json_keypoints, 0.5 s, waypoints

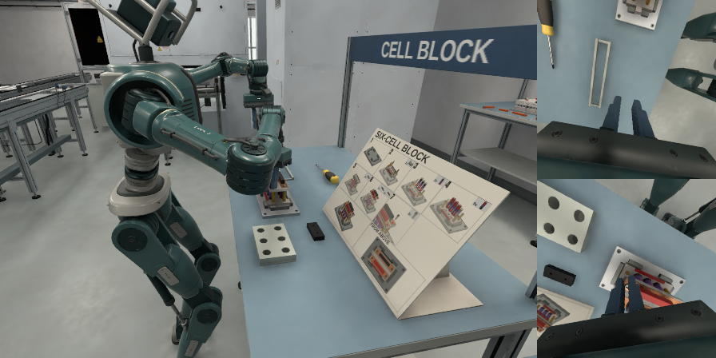R 364 -158 97, -1 0 -100, -63 77 0, 8. L 375 160 202, 0 0 -100, -100 0 0, 20. Base. Camera 208 -950 484, 16 89 -42, 98 -18 -1
{"right": {"points": [364.5, -157.6, 216.9, 372.5, -168.4, 96.8, 354.8, -146.8, 97.0]}, "left": {"points": [374.4, 160.0, 321.8, 354.5, 159.9, 201.8, 394.6, 159.9, 201.8]}, "base": [0.0, 0.0, 0.000]}

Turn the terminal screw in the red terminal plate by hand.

{"right": {"points": [365.3, -157.5, 216.4, 369.9, -166.4, 96.4, 360.5, -148.6, 96.4]}, "left": {"points": [375.0, 159.7, 321.3, 354.9, 159.6, 201.4, 394.9, 159.6, 201.3]}}
